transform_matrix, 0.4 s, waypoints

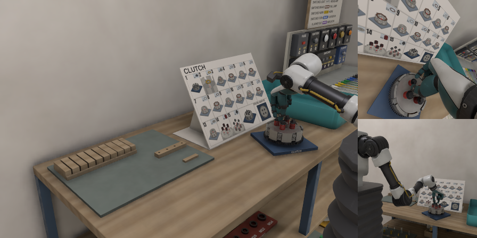R 522 -381 100, -1 -1 -100, 87 -50 0, 10, tips 15 29 124, 15 64 125, 7 44 72, -10 40 64, -21 39 59. Base. Camera -14 593 512, 68 -63 -37, -68 -73 -1
matrix: 0.501 0.865 -0.007 0.522 0.865 -0.501 -0.010 -0.381 -0.012 -0.001 -1.000 0.100; gripper: 0.010; thumb: 0.015 0.029 0.124; index: 0.015 0.064 0.125; middle: 0.007 0.044 0.072; ring: -0.010 0.040 0.064; little: -0.021 0.039 0.059
base: 0.000 0.000 0.000

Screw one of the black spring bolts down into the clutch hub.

matrix: -0.318 0.948 -0.001 0.523 0.948 0.318 0.000 -0.381 0.000 -0.001 -1.000 0.099; middle: 0.007 0.044 0.074; ring: -0.010 0.040 0.066; little: -0.021 0.039 0.060
